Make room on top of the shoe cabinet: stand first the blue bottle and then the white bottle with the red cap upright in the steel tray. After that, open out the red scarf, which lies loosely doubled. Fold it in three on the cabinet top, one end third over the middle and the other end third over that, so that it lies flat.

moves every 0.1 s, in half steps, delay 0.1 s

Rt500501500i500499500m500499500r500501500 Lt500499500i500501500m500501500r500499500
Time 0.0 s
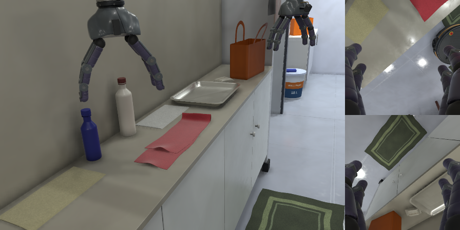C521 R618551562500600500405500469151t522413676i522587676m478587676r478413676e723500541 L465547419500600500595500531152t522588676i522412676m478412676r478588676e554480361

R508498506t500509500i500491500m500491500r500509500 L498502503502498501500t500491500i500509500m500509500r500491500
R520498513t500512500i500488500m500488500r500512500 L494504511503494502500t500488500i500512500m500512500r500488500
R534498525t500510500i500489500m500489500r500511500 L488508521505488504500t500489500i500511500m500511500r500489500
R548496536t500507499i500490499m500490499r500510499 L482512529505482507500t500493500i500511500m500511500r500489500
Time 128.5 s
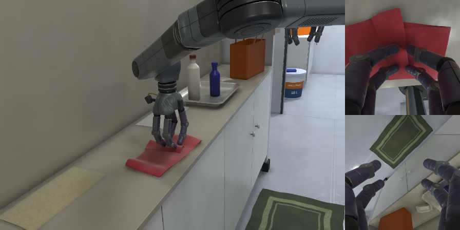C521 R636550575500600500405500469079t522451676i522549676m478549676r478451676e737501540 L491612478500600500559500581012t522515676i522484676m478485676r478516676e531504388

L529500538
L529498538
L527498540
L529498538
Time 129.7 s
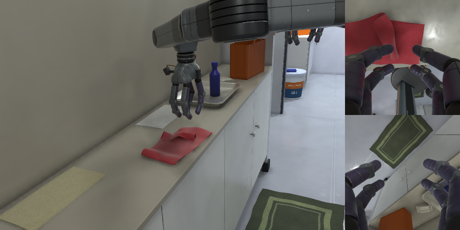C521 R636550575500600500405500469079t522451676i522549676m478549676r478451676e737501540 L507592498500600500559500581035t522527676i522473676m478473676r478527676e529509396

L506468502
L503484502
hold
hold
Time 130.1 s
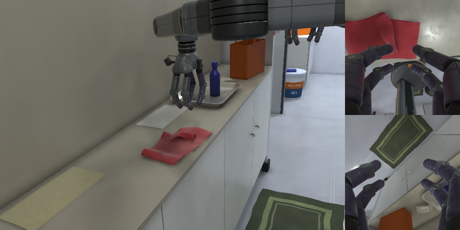C521 R636550575500600500405500469079t522451676i522549676m478549676r478451676e737501540 L508586499500600500559500581036t522527676i522473676m478473676r478527676e529508396

hold
L498504493504500498500t500508500i500492500m500492500r500508500
L494508488509500495500t500510500i500490500m500490500r500510500
L489512478515498491500
L487516472518498486500e514482457
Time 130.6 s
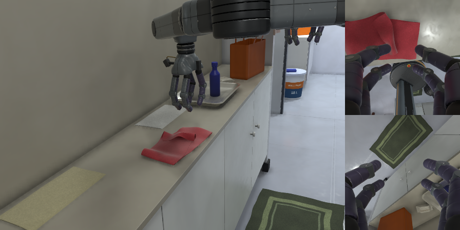C521 R636550575500600500405500469079t522451676i522549676m478549676r478451676e737501540 L508587498502600503559496581049t522534676i522467676m478467676r478533676e530507393

L482522465524498483500e520478449
L478526460528496481500
L476528456529496480500
L478526457532496479500
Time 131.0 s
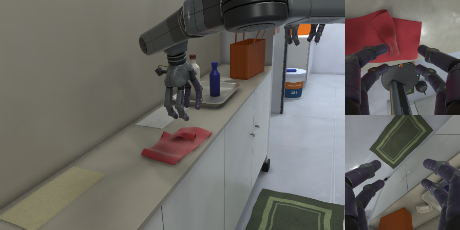C521 R636550575500600500405500469079t522451676i522549676m478549676r478451676e737501540 L504592491514597519556477580056t522537676i522463676m478463676r478537676e534502383

L478526460531496481500
L481528467526496483500
L486534476519496489500
L491538485511496493500
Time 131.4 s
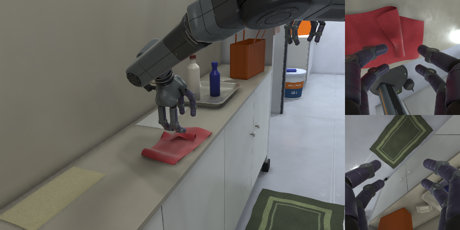C521 R636550575500600500405500469079t522451676i522549676m478549676r478451676e737501540 L500597484526588539548452574056t522537676i522463676m478463676r478537676e537499376

L498542499505498497500
L505544509
L512530520
L516514528
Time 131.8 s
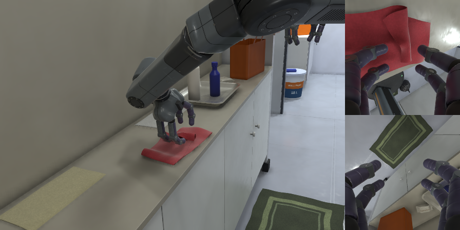C521 R636550575500600500405500469079t522451676i522549676m478549676r478451676e737501540 L499606483529585544545447572056t522537676i522463676m478463676r478537676e536502377

L516502531
L518500532
L517498534
L517498534
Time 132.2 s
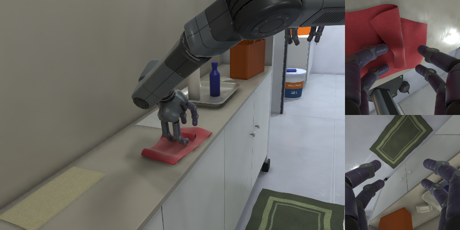C521 R636550575500600500405500469079t522451676i522549676m478549676r478451676e737501540 L502608489528585544546447572056t522537676i522463676m478463676r478537676e535503380

L514494531
L512488530
L509484527
L509484527
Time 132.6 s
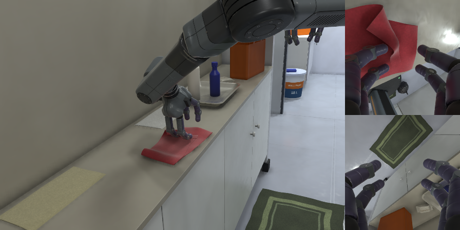C521 R636550575500600500405500469079t522451676i522549676m478549676r478451676e737501540 L506607497528585544546447572056t522537676i522463676m478463676r478537676e533505383

L509488530
L511492534
L511498537
L513504541
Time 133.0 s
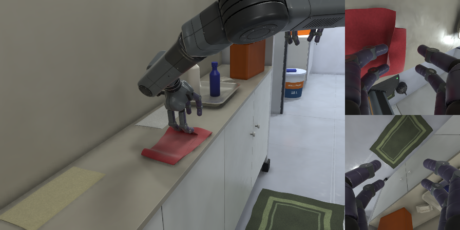C521 R636550575500600500405500469079t522451676i522549676m478549676r478451676e737501540 L508604503528585544546447572056t522537676i522463676m478463676r478537676e532506386

L513506541
L513506541
L512504540
L515500540
